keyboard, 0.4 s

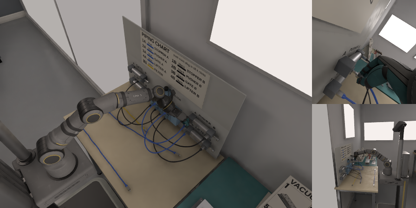R 152 867 623, 37 93 -1, 63 -26 -73, 7, tips 12 29 105, 16 49 106, 3 49 105. Base. Camera 1058, 0 75 66, 100 -1 0

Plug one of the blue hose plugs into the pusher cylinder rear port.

> d2 w2 x7 thumb 0 -5 3 index 0 3 1 middle 0 1 0
